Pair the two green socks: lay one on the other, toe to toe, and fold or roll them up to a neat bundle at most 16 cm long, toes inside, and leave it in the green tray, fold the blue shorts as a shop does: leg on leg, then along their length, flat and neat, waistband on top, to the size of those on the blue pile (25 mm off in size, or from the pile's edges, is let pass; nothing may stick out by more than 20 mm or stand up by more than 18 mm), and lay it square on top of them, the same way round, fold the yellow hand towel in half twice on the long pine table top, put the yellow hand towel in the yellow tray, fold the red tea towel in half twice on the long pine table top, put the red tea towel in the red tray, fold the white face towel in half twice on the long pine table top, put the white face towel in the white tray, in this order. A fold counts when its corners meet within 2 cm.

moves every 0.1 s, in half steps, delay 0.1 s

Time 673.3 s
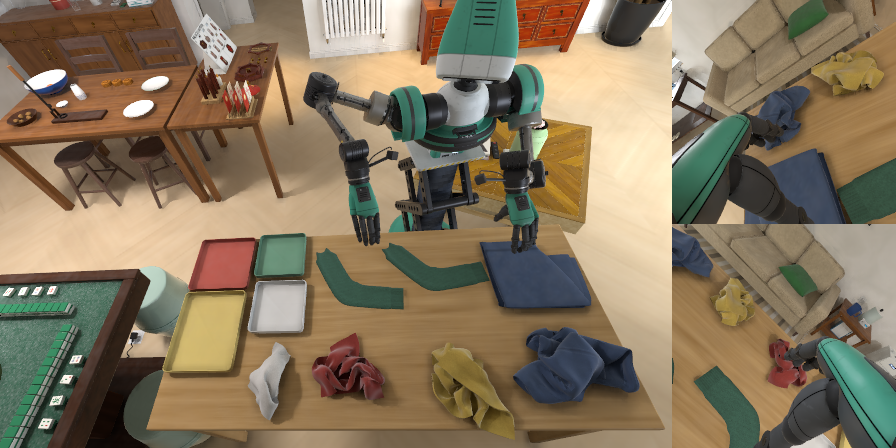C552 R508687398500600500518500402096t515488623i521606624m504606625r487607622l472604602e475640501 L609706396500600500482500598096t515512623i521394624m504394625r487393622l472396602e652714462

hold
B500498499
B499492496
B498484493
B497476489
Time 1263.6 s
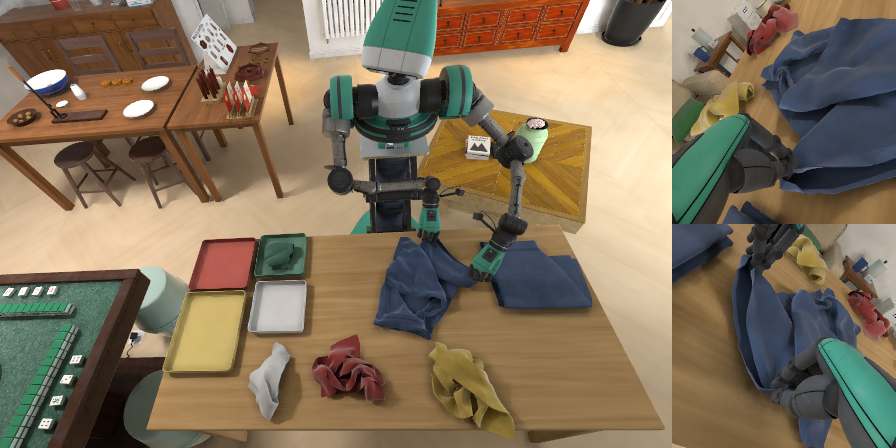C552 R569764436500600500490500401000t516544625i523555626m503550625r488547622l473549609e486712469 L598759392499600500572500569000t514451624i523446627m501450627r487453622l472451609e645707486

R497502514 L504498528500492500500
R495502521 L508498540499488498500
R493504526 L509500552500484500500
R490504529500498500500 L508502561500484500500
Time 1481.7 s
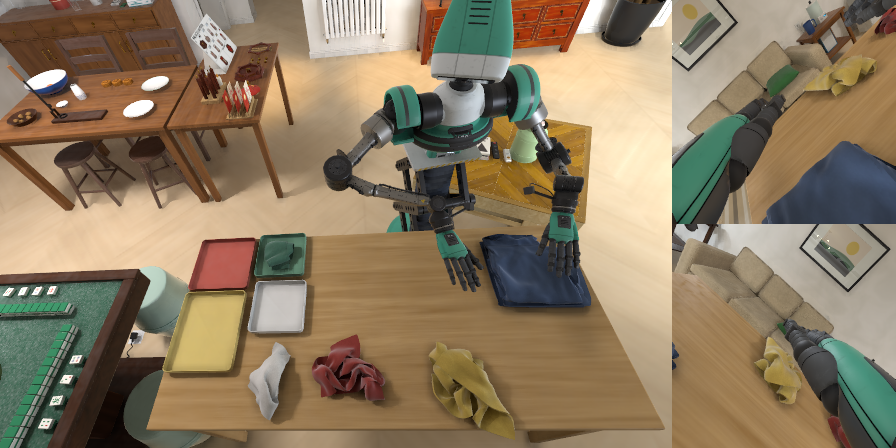C552 R576732380510593464523462410027t555604574i526639602m504653602r483645597l461622586e486685451 L643728389493597475527526593030t556396574i527357597m505347602r482355597l460377585e688723492

Lt514563538i495529523m499524517r503516514l503503504
Ri500503496 Lt481586545i496530521m499534518r504524518l507509510
Ri500499500 Lt442588531i497520512m500534513r504529517l510516515
Ri500503496 Lt447555515i499513506m500523507l508512511
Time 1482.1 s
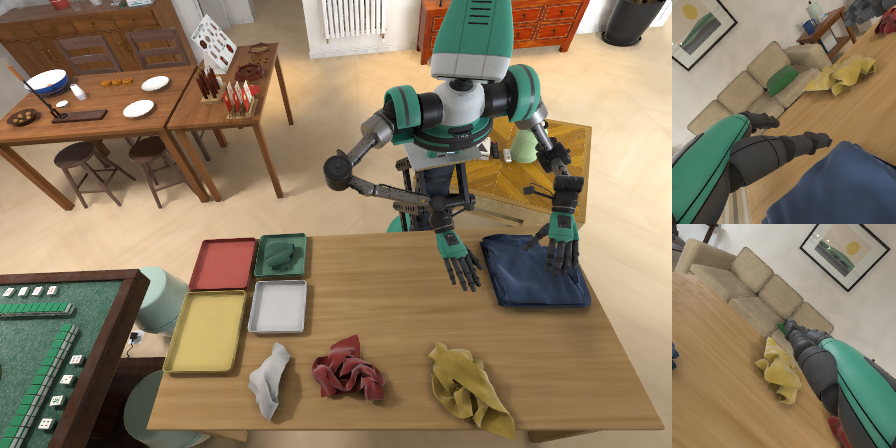C552 R576732381510593464523462410028t555604574i526641600m504653602r483645597l461622586e486685451 L643728389493597475527526593071t564466618i522385620m504376621r485374613l465383592e688723492

Lt464529501m500512503r501514506
Lt487512497m500505501l502504503
Lt494507498
Rt504498501i500501498
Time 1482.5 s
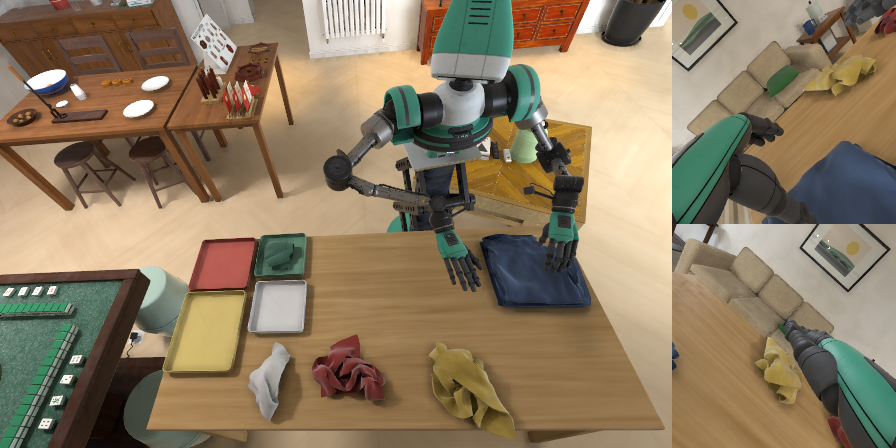C552 R576732381510593464523462410028t555604574i526641600m504653602r483645597l461622586e486685451 L643728389493597475527526593096t517510624i521394624m504393625r487392621l471394601e688723492

Rt519481512i499493507m500494506r500498502
Rt522452530i496480517m500479516r502489510l501497503
Rt500424545i496473519m500470519r503479517l505493508
Rt457409540i496474515m500462516r504475518l509487513
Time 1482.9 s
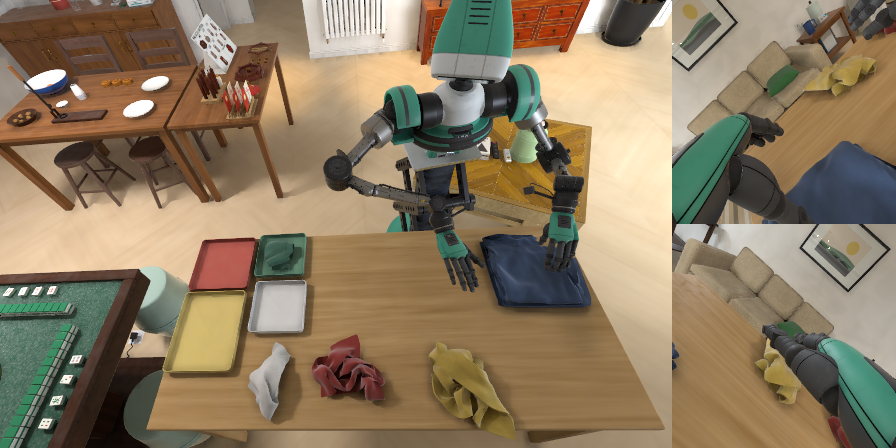C552 R576732381510593464523462410042t576577593i524627613m504641613r484638603l461621587e486685451 L643727389493597475527526593096t515512623i521394624m504394625r487393621l472395602e688723492

Rt445426523m500473509r503473515l509486513
Rt457455505m500483504r502481508l506491508
Rt480479497r501489504l503495504
Rt490492497l501497502
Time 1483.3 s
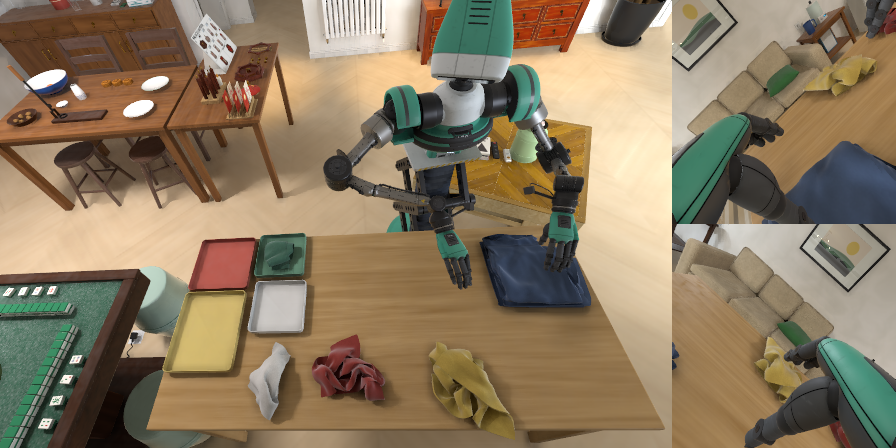C552 R576732381510593464523462410096t524492625i521604625m504607625r487608621l471607600e486685451 L643727389493597475527526593096t515512623i521394624m504394625r487393621l472395602e688723492

Rt493497499 B502497495
Rl501499501 B508488481
B516475463
B521466451
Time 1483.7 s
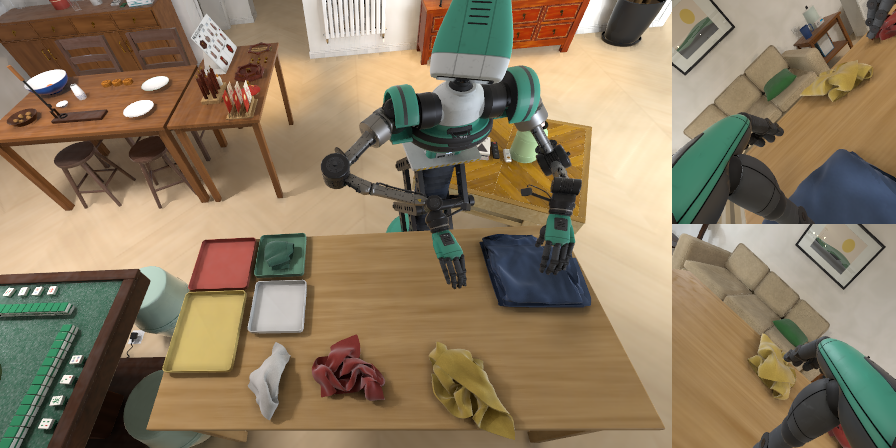C552 R569731380507593463520462410096t515487623i521604625m504606625r487607622l471605602e482685452 L637727386491596475530527592096t515512623i521394624m504394625r487393621l472395602e686723488

B521464448
B518470455
B512481471
hold
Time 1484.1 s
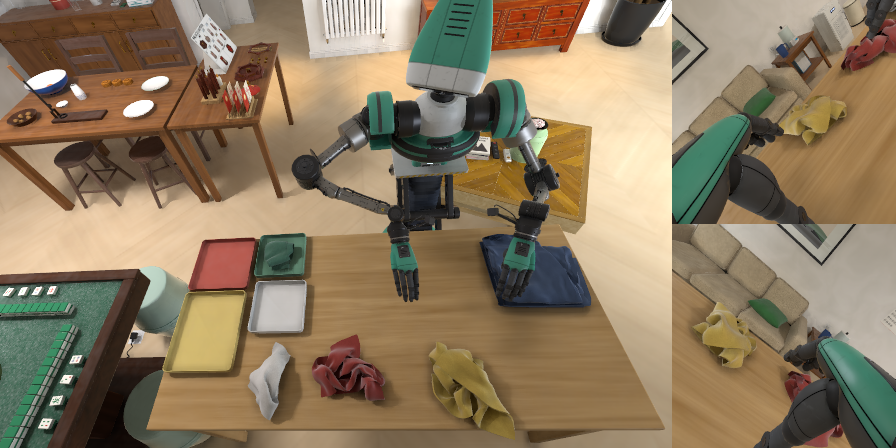C552 R534733372504593463507463407096t515487623i521604625m504606625r487607622l472604602e461685457 L603728369489597477543525587096t515512623i521394624m504394625r487393621l472395602e668723464

hold
hold
hold
hold
